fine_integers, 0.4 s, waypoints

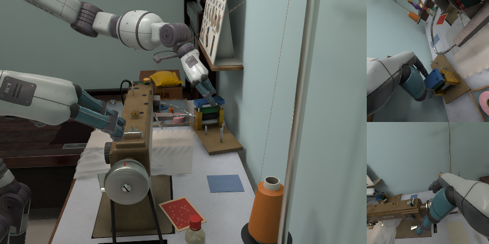R 552 -452 306, 12 70 -71, 98 -18 0, 119, tips 21 -14 152, 30 130 154, 6 130 155. L 804 143 123, 46 12 -88, -29 96 -2, 26, tips 21 -24 153, 23 -86 155, 9 -56 79. Base. Camera 750 -984 547, -3 91 -41, 100 3 -2
55201,-45233,30561,-19343,-16155,-7996,11900,2140,-1359,15192,2990,12963,15359,579,13029,15450,80361,14306,12297,-3886,26210,708,2619,2145,-2431,15328,2271,-8611,15475,908,-5569,7868,0,0,0

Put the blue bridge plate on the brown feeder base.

55194,-45225,30565,-19342,-16155,-7996,11900,2126,-1344,15195,2996,12954,15362,572,13022,15453,80346,14327,11344,-3893,26210,692,1118,2226,-3162,15211,2356,-7931,15353,906,-5571,7861,-5,7,3
